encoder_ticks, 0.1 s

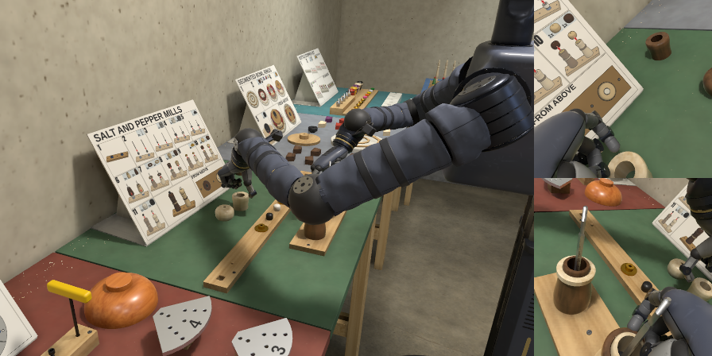R joints 45 43 -68 123 51 -57 39, 401 -26 74, -21 25 -95, 77 64 0, 28, tips 17 18 107, 16 77 107, 6 45 65, -10 42 57, -22 41 52. L joints 55 19 -59 73 54 -56 20, 638 17 53, -10 -19 -98, -89 46 0, 38, tips 16 -10 114, 15 -84 115, 7 -43 74, -10 -40 66, -21 -39 59. Torso joints 721. Base. Camera 120 1014 579, 38 -84 -39, -91 -41 2
2555,2542,1278,3445,2632,1403,2487,28,17,18,107,16,77,107,6,45,65,-10,42,57,-22,41,52,2672,2264,1373,2878,2657,1407,2271,38,16,-10,114,15,-84,115,7,-43,74,-10,-40,66,-21,-39,59,721,0,0,2048

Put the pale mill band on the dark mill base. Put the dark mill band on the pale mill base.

2554,2542,1278,3444,2633,1404,2486,13,17,22,106,17,73,107,6,45,65,-10,42,57,-21,41,52,2672,2264,1372,2879,2650,1407,2277,38,15,-10,114,15,-83,114,7,-43,74,-10,-40,66,-21,-39,60,721,0,0,2048
